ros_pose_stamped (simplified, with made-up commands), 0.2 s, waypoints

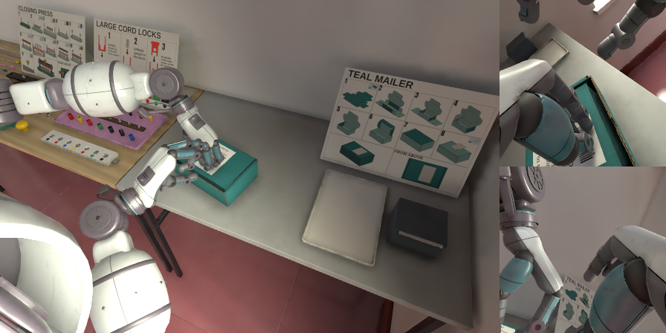R 512 -55 994, 80 -34 -50, 45 -22 87, 50, tips 21 10 153, 21 105 155, 9 55 93. L 593 -16 892, 0 0 -100, 22 98 0, 2, tips 22 -48 152, 30 -71 154, 6 -70 154. Base. Camera 109 -414 1548, 59 30 -74, 42 -90 -3
right_pose: {position: {x: 0.5122, y: -0.0553, z: 0.9942}, orientation: {x: 0.730, y: 0.466, z: 0.283, w: 0.413}}
right_gripper: {position: 0.0498}
right_thumb: {thumb_x: 0.0208, thumb_y: 0.0097, thumb_z: 0.1529}
right_index: {index_x: 0.0214, index_y: 0.1053, index_z: 0.1546}
right_middle: {middle_x: 0.0088, middle_y: 0.0545, middle_z: 0.0928}
left_pose: {position: {x: 0.5931, y: -0.0157, z: 0.8920}, orientation: {x: -0.110, y: -0.994, z: 0.002, w: 0.001}}
left_gripper: {position: 0.0024}
left_thumb: {thumb_x: 0.0216, thumb_y: -0.0478, thumb_z: 0.1520}
left_index: {index_x: 0.0300, index_y: -0.0708, index_z: 0.1542}
left_middle: {middle_x: 0.0058, middle_y: -0.0702, middle_z: 0.1538}
base: {forward: 0.0000, left: 0.0000, turn_left: 0.000}

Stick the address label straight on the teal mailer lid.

right_pose: {position: {x: 0.5127, y: -0.0551, z: 0.9934}, orientation: {x: 0.730, y: 0.466, z: 0.282, w: 0.413}}
right_gripper: {position: 0.0497}
right_thumb: {thumb_x: 0.0209, thumb_y: 0.0100, thumb_z: 0.1529}
right_index: {index_x: 0.0214, index_y: 0.1058, index_z: 0.1546}
right_middle: {middle_x: 0.0088, middle_y: 0.0545, middle_z: 0.0930}
left_pose: {position: {x: 0.5930, y: -0.0127, z: 0.8990}, orientation: {x: -0.110, y: -0.994, z: 0.002, w: 0.003}}
left_gripper: {position: 0.0183}
left_thumb: {thumb_x: 0.0216, thumb_y: -0.0358, thumb_z: 0.1540}
left_index: {index_x: 0.0300, index_y: -0.0778, index_z: 0.1552}
left_middle: {middle_x: 0.0058, middle_y: -0.0772, middle_z: 0.1548}
base: {forward: 0.0002, left: 0.0000, turn_left: 0.000}
